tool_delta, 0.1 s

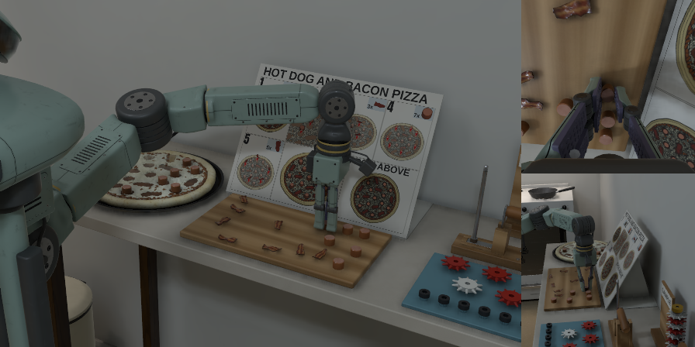R 153 674 1294, 0 100 0, 37 0 93, 16. Camera 711, 1 41 91, 100 -3 0

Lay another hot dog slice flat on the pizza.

R501500493500500500498
